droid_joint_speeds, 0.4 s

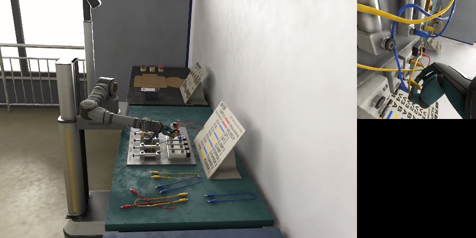R joints 112 100 81 101 -37 47 -146, 455 -242 94, 85 -7 -52, 10 99 3, 1, tips 14 28 90, 16 47 92, 6 38 53. Torso joints 593. Base. Camera 295 -1745 832, 11 92 -39, 99 -9 6

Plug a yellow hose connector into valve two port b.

[0.01, 0.02, -0.01, 0.00, 0.00, -0.01, -0.01, 0.99, 0.002, 0.006, -0.006, 0.002, -0.007, -0.005, 0.000, 0.000, 0.000, 0.000, 0.000, 0.000, 0.000]
